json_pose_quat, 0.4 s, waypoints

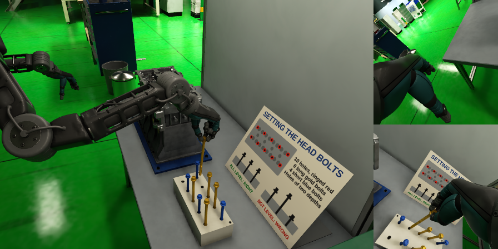R 254 -796 280, 0 0 -100, 64 -77 0, 4, tips 14 37 124, 24 54 126, 7 57 126, -10 43 56. L 576 -4 163, 0 0 -100, -100 0 0, 96, tips 15 12 123, 21 -106 124, 4 -106 125, -13 -107 122. Camera -445 -968 782, 80 26 -54, 31 -95 0
{"right": {"position": [0.254, -0.796, 0.280], "rotation": [0.001, 0.940, 0.340, 0.001], "gripper": 0.004, "thumb": [0.014, 0.037, 0.124], "index": [0.024, 0.054, 0.126], "middle": [0.007, 0.057, 0.126], "ring": [-0.010, 0.043, 0.056]}, "left": {"position": [0.576, -0.004, 0.163], "rotation": [0.000, 0.707, -0.707, 0.000], "gripper": 0.096, "thumb": [0.015, 0.012, 0.123], "index": [0.021, -0.106, 0.124], "middle": [0.004, -0.106, 0.125], "ring": [-0.013, -0.107, 0.122]}}

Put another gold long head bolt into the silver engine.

{"right": {"position": [0.254, -0.797, 0.282], "gripper": 0.000, "thumb": [0.018, 0.051, 0.119], "index": [0.022, 0.046, 0.123], "middle": [0.006, 0.046, 0.121], "ring": [-0.010, 0.043, 0.055]}}
